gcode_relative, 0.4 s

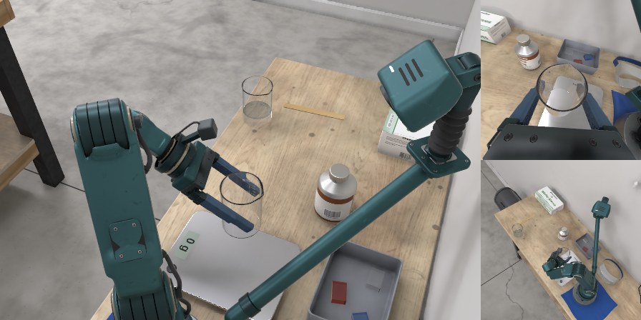R 156 -201 122, -40 -65 -65, -86 52 1, 68. Camera -329 -17 773, 65 -23 -72, -35 -94 -2

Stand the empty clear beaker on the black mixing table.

G91 G1 X72.6 Y-39.5 Z-12.8 A-0.3 B0.1 C15.5 S58.0
